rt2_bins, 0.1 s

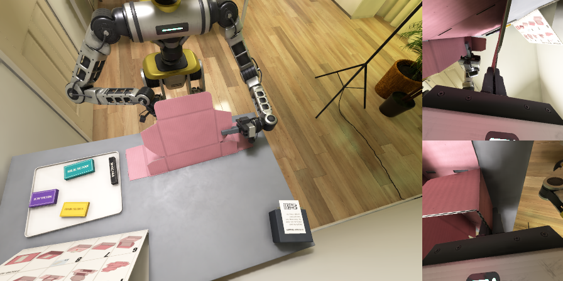R 314 -68 31, 41 43 -80, -89 0 -46, 3. L 426 121 110, -7 -100 -5, 82 -8 56, 2. Base. Camera 799 -104 801, -44 20 -87, 31 95 6

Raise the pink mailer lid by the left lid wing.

0 129 128 129 127 135 128 255 133 128 131 126 141 132 255 128 128 128
